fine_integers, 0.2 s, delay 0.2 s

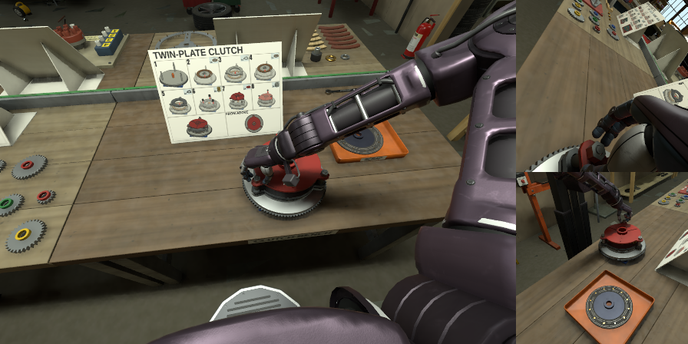R 414 -64 974, -1 0 -100, 50 87 0, 28, tips 13 19 104, 20 60 105, 6 59 105, -8 34 56, -18 33 50. Base. Head -10 55. Camera 122 -15 1428, 56 -10 -82, -17 -98 0
41447,-6358,97434,-8048,-30312,39,2828,1260,1865,10435,2030,5996,10508,565,5909,10481,-830,3373,5559,-1799,3263,4980,0,0,0,-1739,9599

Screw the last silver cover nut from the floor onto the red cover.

41563,-6488,97454,-4405,-31034,52,2874,1249,1878,10435,2029,6024,10558,567,5915,10486,-833,3351,5528,-1799,3270,4976,0,-2,0,-1744,9598
